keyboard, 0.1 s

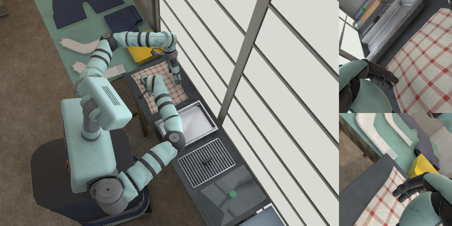R -122 1273 750, 0 100 0, -45 0 89, 64, tips 13 1 105, 18 77 105, 4 78 105. L 15 1273 818, 0 100 0, -45 0 89, 64, tips 13 -1 104, 18 -77 106, 4 -78 105. Base. Camera 1308, 0 90 43, 100 1 0

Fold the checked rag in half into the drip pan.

R> f5 L> f4 x1
